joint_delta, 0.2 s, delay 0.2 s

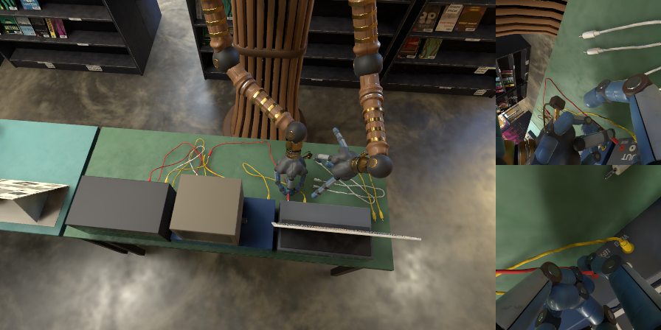R joints -22 16 -28 71 -20 -64 56, 664 139 841, 56 0 -83, 83 0 56, 0, tips 0 16 153, 11 0 179, 0 -24 111, -10 0 179. L joints 53 25 -54 76 54 -113 -94, 547 269 919, -37 -53 -77, 5 81 -58, 26, tips 0 23 163, 146 0 158, 0 -22 163, -146 0 158. Torso joints 588. Base. Camera 1102 41 2061, -41 -7 -91, -10 99 -3

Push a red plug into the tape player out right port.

R501502501499502500498500t500503497i484499490m500498502r516501490 L500500500500500500500501t500500500i500500500m500500500r500500500 B500500500
